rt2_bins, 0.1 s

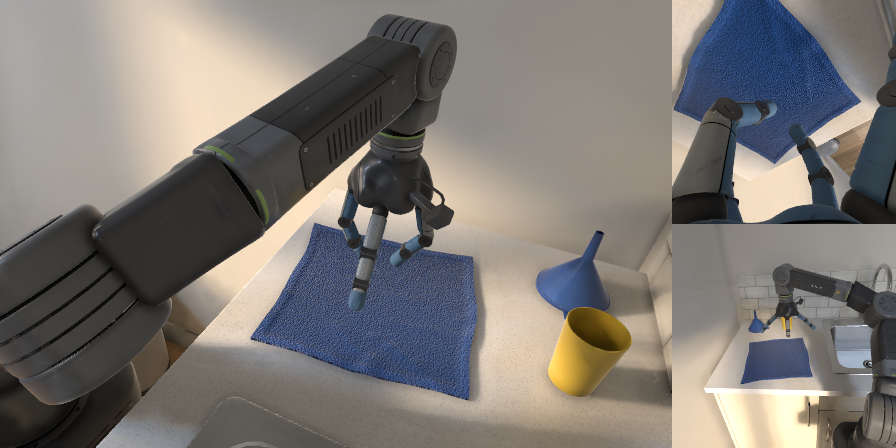R 308 -390 1048, 0 1 -100, -10 100 1, 26, tips 0 -23 146, 114 0 129, 0 19 146, -114 0 129. Camera -148 -508 1414, 76 31 -57, 41 -91 5

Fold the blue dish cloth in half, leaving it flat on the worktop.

0 122 111 121 128 126 130 231 128 121 132 131 128 126 128 143 136 125 128 126
